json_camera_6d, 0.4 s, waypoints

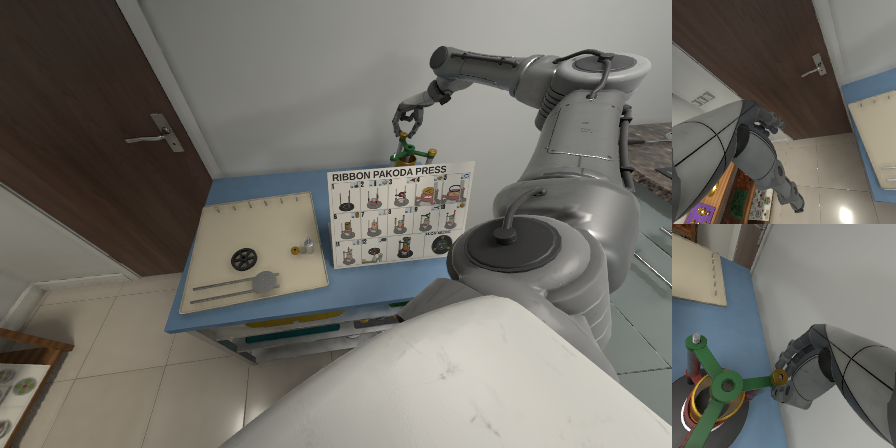R 248 -329 810, 1 62 78, -86 -40 33, 23, tips 15 30 134, 26 71 136, 7 67 136, -11 44 71. L -560 -24 247, 0 64 77, 57 63 -52, 104, tips 9 10 133, 25 -112 135, 7 -113 135, -11 -113 131. Base. Head -35 50. Camera 641, 0 -63 -77
{"right": {"position": [0.248, -0.329, 0.810], "rotation": [-0.511, 0.676, -0.530, -0.859, -0.395, 0.325], "gripper": 0.023, "thumb": [0.015, 0.030, 0.134], "index": [0.026, 0.071, 0.136], "middle": [0.007, 0.067, 0.136], "ring": [-0.011, 0.044, 0.071]}, "left": {"position": [-0.560, -0.024, 0.247], "rotation": [0.819, -0.443, 0.366, 0.574, 0.632, -0.521], "gripper": 0.104, "thumb": [0.009, 0.010, 0.133], "index": [0.025, -0.112, 0.135], "middle": [0.007, -0.113, 0.135], "ring": [-0.011, -0.113, 0.131]}, "base": [0.000, 0.000, 0.000], "head": [-0.611, 0.880]}

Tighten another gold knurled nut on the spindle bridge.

{"right": {"position": [0.248, -0.327, 0.809], "rotation": [-0.846, 0.416, -0.333, -0.533, -0.652, 0.540], "gripper": 0.005, "thumb": [0.016, 0.044, 0.131], "index": [0.025, 0.063, 0.134], "middle": [0.007, 0.063, 0.133], "ring": [-0.011, 0.044, 0.067]}, "left": {"position": [-0.560, -0.024, 0.246], "rotation": [0.819, -0.443, 0.366, 0.574, 0.631, -0.521], "gripper": 0.104, "thumb": [0.009, 0.010, 0.133], "index": [0.025, -0.112, 0.135], "middle": [0.007, -0.113, 0.135], "ring": [-0.011, -0.113, 0.131]}, "base": [0.000, 0.000, 0.000], "head": [-0.609, 0.879]}
